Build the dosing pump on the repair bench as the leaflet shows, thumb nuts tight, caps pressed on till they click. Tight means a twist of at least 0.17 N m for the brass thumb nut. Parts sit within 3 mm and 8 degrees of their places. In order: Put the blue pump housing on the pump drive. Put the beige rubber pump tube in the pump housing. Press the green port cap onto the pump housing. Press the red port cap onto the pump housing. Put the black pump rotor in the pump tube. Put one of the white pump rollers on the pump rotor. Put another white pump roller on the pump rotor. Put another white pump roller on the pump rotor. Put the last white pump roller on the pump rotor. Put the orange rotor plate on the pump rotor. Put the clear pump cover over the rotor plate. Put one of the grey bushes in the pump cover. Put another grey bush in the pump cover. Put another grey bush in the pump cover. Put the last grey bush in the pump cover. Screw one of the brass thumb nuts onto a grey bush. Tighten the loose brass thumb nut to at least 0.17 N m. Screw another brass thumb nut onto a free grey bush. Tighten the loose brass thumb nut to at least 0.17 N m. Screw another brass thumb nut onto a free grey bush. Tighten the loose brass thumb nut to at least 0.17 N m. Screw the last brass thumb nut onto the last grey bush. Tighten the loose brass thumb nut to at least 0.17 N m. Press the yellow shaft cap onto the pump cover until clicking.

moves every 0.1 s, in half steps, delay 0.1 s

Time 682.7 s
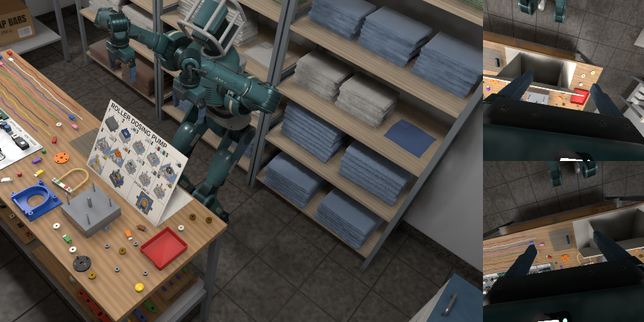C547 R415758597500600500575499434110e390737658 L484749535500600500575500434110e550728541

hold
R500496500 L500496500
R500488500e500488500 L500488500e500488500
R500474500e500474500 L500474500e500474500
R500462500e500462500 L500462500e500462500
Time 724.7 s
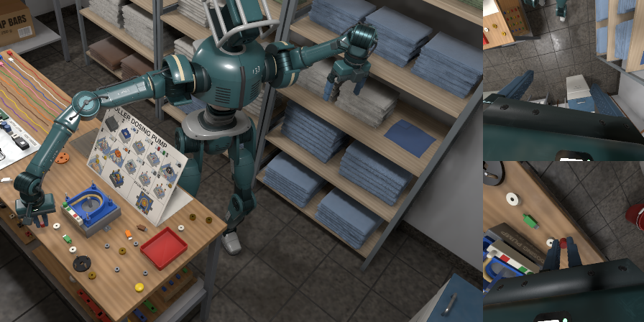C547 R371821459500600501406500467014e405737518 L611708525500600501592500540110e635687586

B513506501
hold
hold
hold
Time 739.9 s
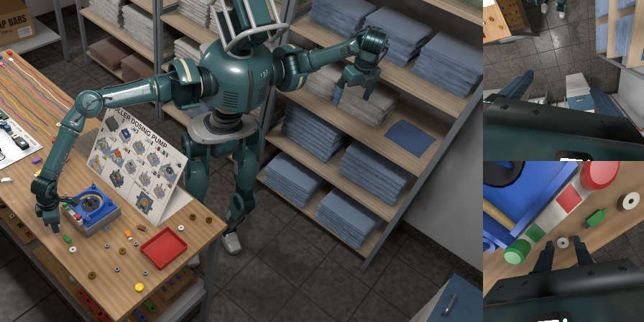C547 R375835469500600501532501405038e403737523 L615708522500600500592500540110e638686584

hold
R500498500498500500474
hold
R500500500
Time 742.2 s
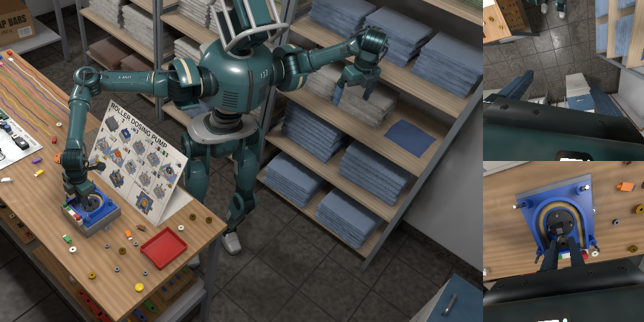C547 R398812481500600500575500434020e396736552 L615708522500600500592500540110e638686584

R500502502
R500506502
R502510502
R502510500
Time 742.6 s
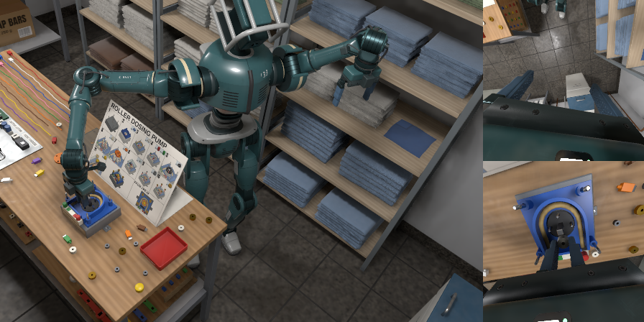C547 R398813481500600500575500434020e396736552 L615708522500600500592500540110e638686584

R500512500
R500512500
R500512500
R500512500
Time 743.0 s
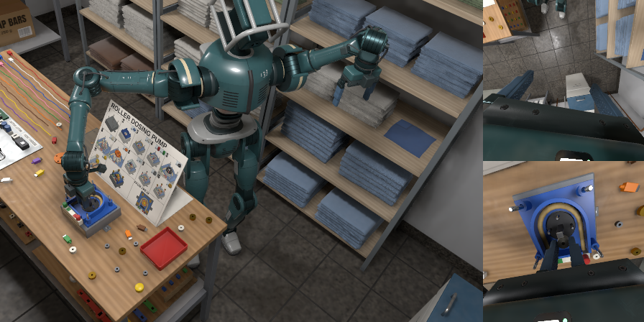C547 R398816481500600500575500434020e396736552 L615708522500600500592500540110e638686584

R500512500
R500512500
R500512500
R500510500
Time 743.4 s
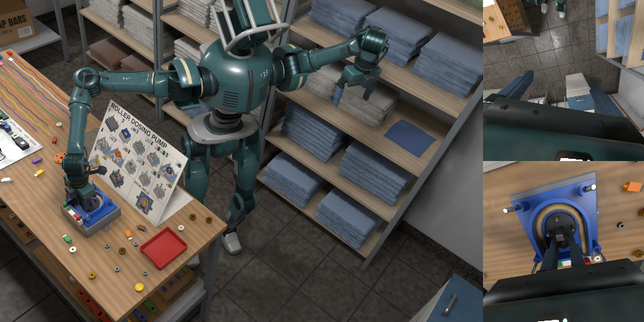C547 R398818481500600500575500434020e396736551 L615708522500600500592500540110e638686584

hold
hold
R500500500500500500515
R500500500500500500505
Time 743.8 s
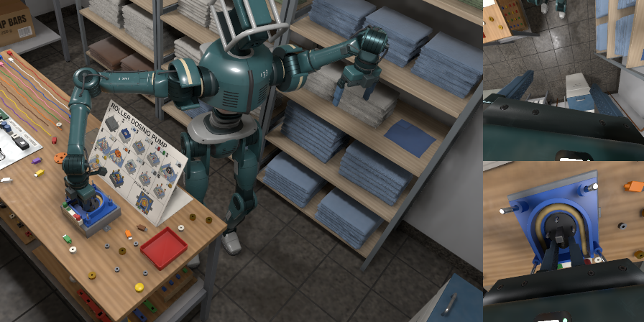C547 R398819481500600500575500434024e396736550 L615708522500600500592500540110e638686584

hold
R499478494500512500500
R500444486500530500500
R498428466500552500500e501504490
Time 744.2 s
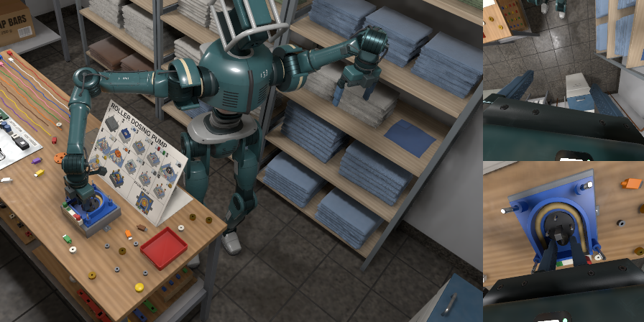C547 R398814480500600500568500427025e396735551 L615708522500600500592500540110e638686584

R496436439500574500500
R495460417500588500500
R496488411502592500512
R495512413500594500500
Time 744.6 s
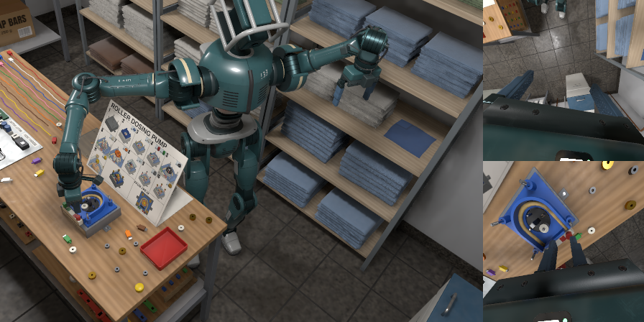C547 R397805465500600500516500401027e398735538 L615708522500600500592500540110e638686584

R495530417500594500500
R496552425500592502500
R497572433500590502500
R496584453498572502500
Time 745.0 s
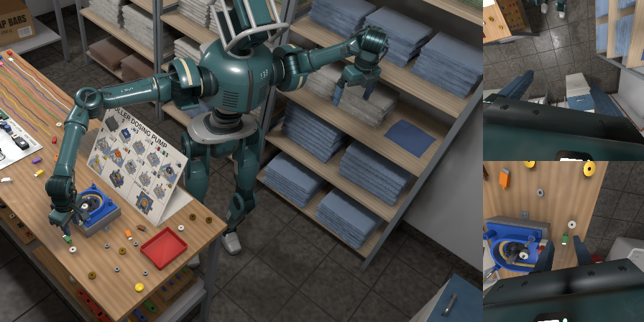C547 R396815449501600501451501413037e406735518 L615708522500600500592500540110e638686585

R497584477498544502500
R497560494498520502500
R498528500498508500500
hold
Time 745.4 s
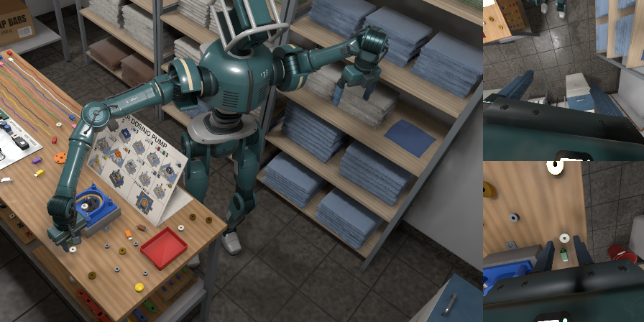C547 R396827446500600500434500425037e411739511 L615708522500600500592500540110e638686585

hold
R498502500
R498518500
R498536502
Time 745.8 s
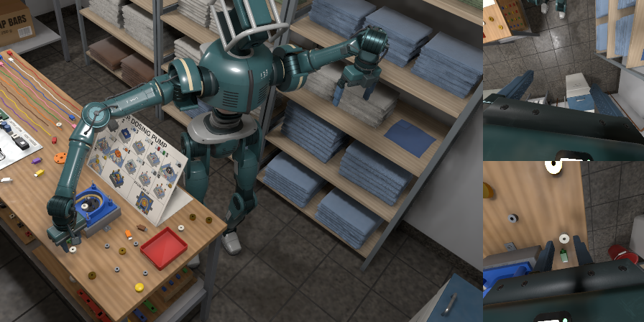C547 R395828446500600500434500425037e411739510 L615708522500600500592500540110e638686584

R498540502
R500534502e514506484
R500518502e508504489
hold
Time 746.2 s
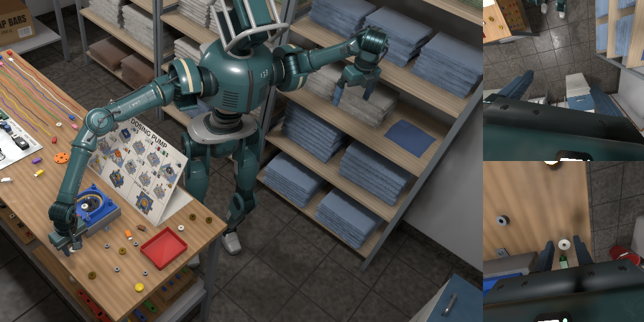C547 R395835446500600500434500425037e414741507 L615708522500600500592500540110e638686584

hold
R500500500500500500474
hold
hold
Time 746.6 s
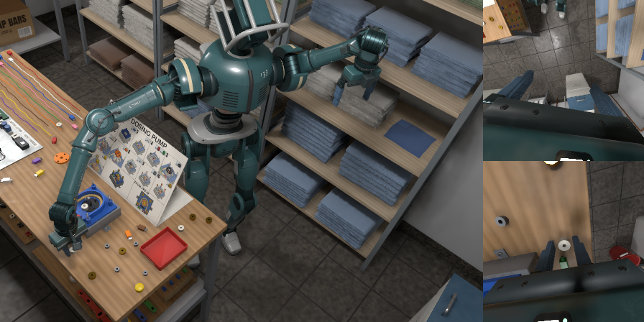C547 R395835446500600500434500425025e414741507 L615708522500600500592500540110e638686584

hold
hold
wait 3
R500466502
R499428504
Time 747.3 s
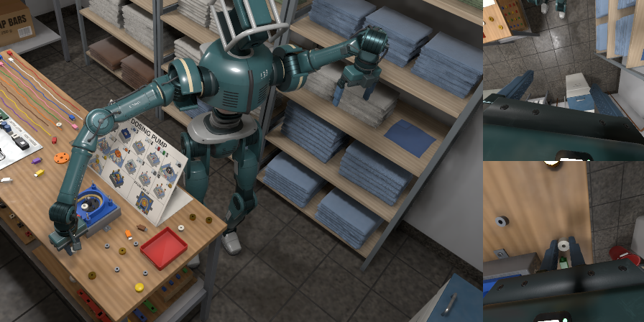C547 R395834446500600500434500425021e413740508 L615708522500600500592500540110e638686584

R502398514
R508388529
R516394548
R521406569
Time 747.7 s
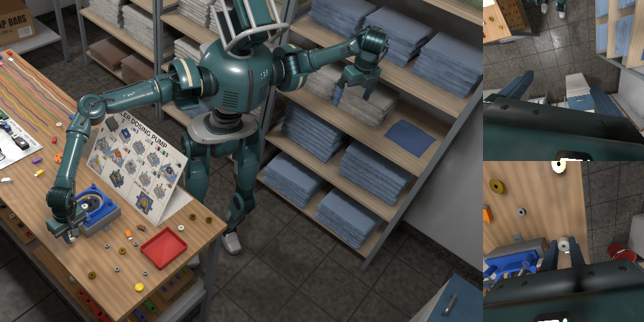C547 R396813450500600499434500425021e403735523 L615708522500600501592500540110e638686584

R528432590502502500500
R533460605e472514609
R534500609
R533532601
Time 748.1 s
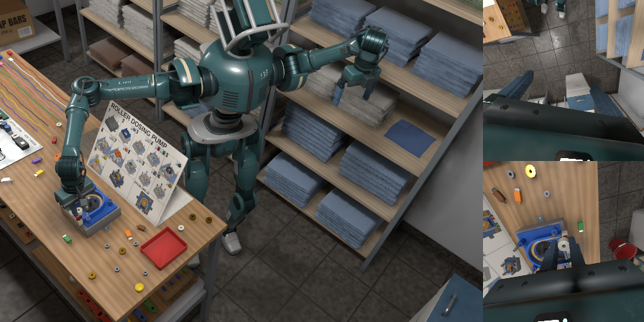C547 R403801469500600499433499426021e397737546 L615708522500600501592500540110e638686585

R521554569
R510556532
R503540508
R502516502
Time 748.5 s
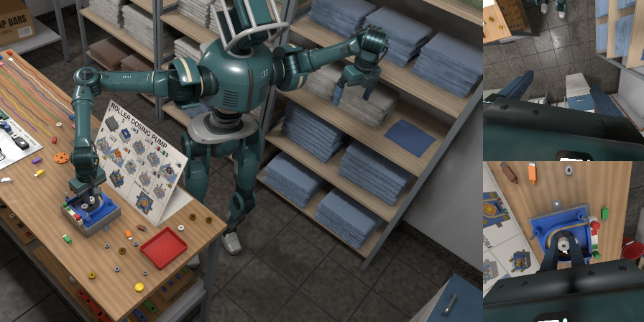C547 R406811481500600500433500426021e396737552 L615708522500600500592500540110e638686585

hold
hold
hold
R500504500
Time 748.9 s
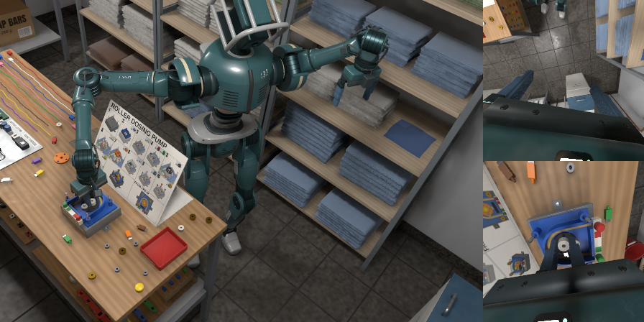C547 R407812481500600500433500426021e396737552 L615708522500600500592500540110e638686585

R502508502
R502512502
R502512502
R500512500e500506500
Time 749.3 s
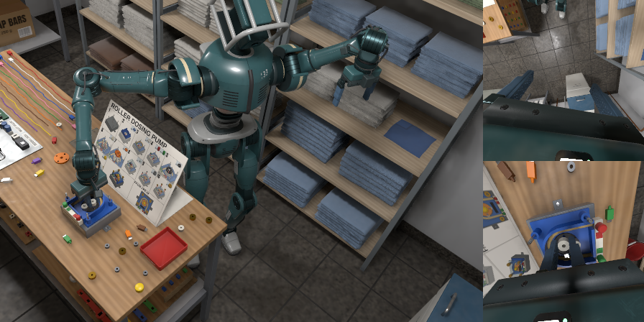C547 R407814482500600500433500426021e396736552 L615708522500600500592500540110e638686585

R500512500
R500512500
R500512500
R500512500
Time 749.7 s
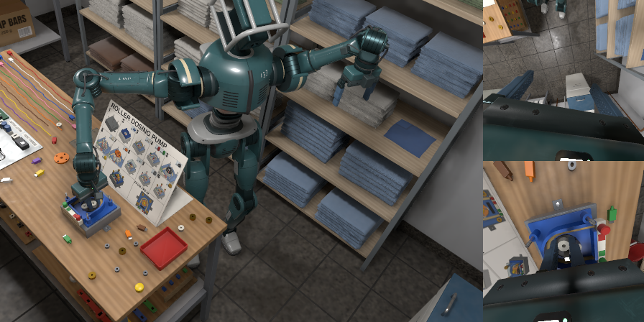C547 R407817482500600500433500426021e396737551 L615708522500600500592500540110e638686584

R500512500
R500512500
R500510500
hold
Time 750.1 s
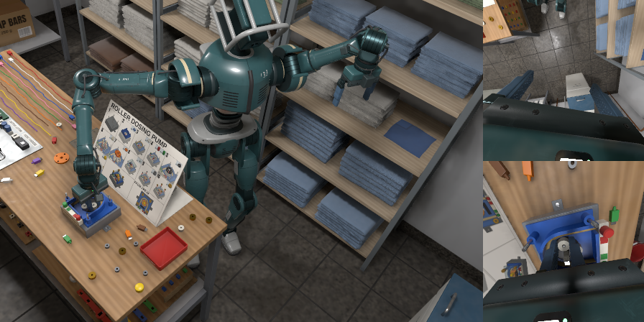C547 R407819482500600500433501426021e396737550 L615708522500600500592500540110e638686584

hold
hold
R500500500500500500515
R500500500500500500504
hold
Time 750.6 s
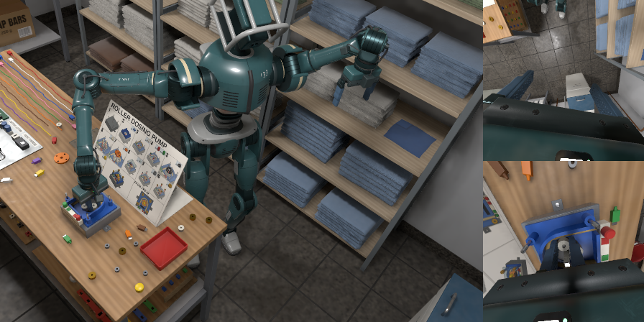C547 R407819482500600500433500426026e396737550 L615708522500600500592500540110e638686584

hold
R502490498
R507462493
R523440481
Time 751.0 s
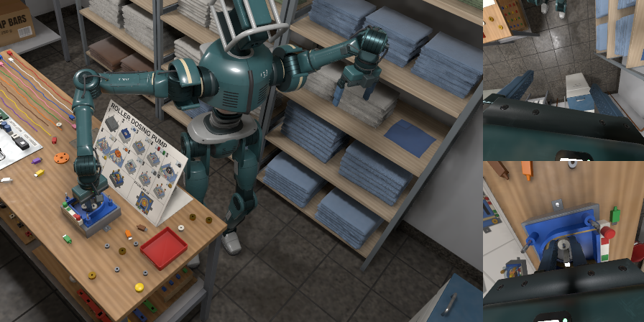C547 R407818481500600500433500426025e396737550 L615708522500600500592500540110e638686584

R556446461e505504464
R588466445500500500513
R607486441
R613504452
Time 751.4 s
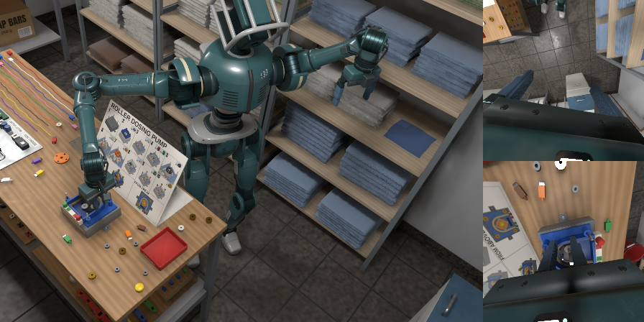C547 R420808473500600500433500426034e398736539 L615708522500600500592500540110e638686585

R618514465500498500500
R620522477
R620528490
R621532500
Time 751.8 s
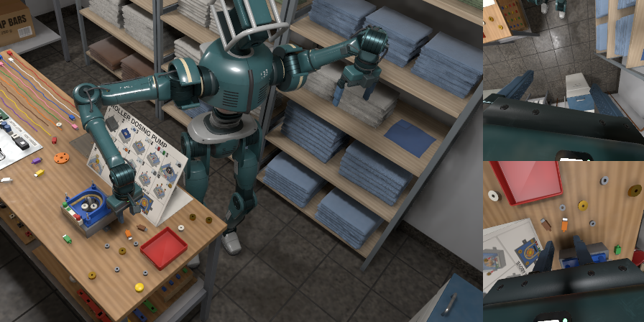C547 R445811466500600501434500425038e404734521 L615708522500600500592500540110e638686585

R618534511
R616536523
R610540535
R600542539e552510438
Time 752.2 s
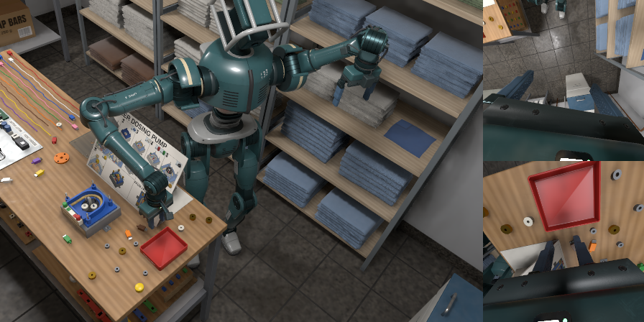C547 R469819469499600500434500425038e414736506 L615708522500600500592500540110e638686585

R578540536e545508451
R553532529e535508466
R524518517
hold
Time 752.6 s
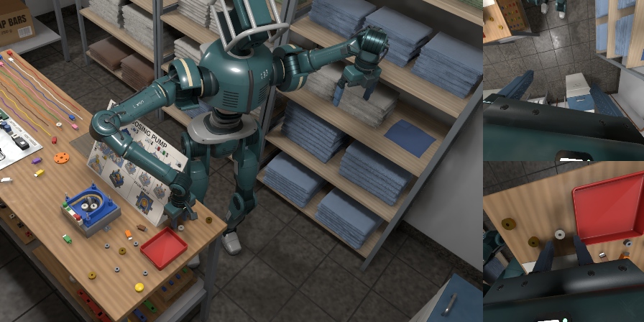C547 R484826476500600500434500425038e422738498 L615708522500600501592500540110e638686584

R500500500
hold
R500506498
R498522498
